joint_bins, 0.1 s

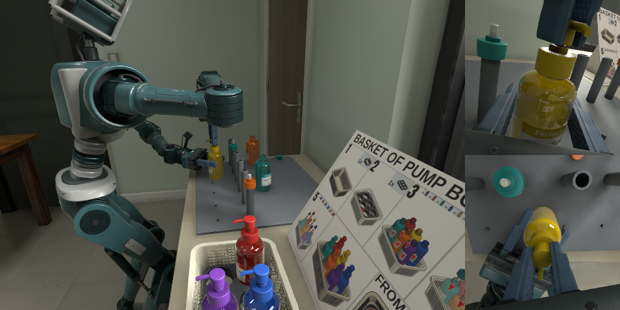R joints 83 61 -77 132 -88 97 86, 334 -219 972, 0 0 -100, -27 -96 0, 19. L joints 40 8 -95 100 -52 -36 -88, 340 -228 896, 52 -86 -1, -86 -52 0, 53. Torso joints 383. Base. Camera -114 -1010 1241, 52 78 -34, 82 -57 -4

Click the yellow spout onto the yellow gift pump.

128 128 128 128 128 128 128 0 128 128 128 128 128 128 128 102 128 128 128 128
